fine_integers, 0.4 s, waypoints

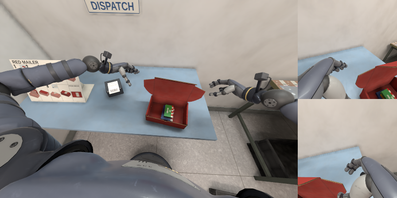R 543 -230 1032, 8 75 -65, 99 -16 -6, 55, tips 15 12 124, 24 82 125, 6 82 125, -9 40 66, -21 39 60. L 530 213 1032, -5 -70 -72, -100 7 1, 96, tips 15 12 123, 21 -104 125, 4 -106 125, -13 -107 121, -28 -104 102. Base. Camera 120 18 1441, 56 14 -82, 24 -97 0
54266,-22982,103162,-18716,-15459,-7957,5515,1521,1184,12402,2367,8191,12512,633,8206,12524,-950,4042,6632,-2127,3898,5987,52970,21258,103183,17007,-18125,6855,9600,1494,1235,12284,2084,-10409,12476,415,-10650,12531,-1260,-10710,12145,-2819,-10415,10236,0,0,0

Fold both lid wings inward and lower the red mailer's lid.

54344,-22952,103110,-18625,-15414,-7833,5507,1528,1193,12404,2339,8186,12524,636,8196,12525,-952,4055,6635,-2104,3906,5929,54890,18201,103278,18269,-15700,7764,9600,1505,1236,12251,2084,-10602,12463,418,-10668,12528,-1252,-10687,12121,-2815,-10432,10247,1,0,-4
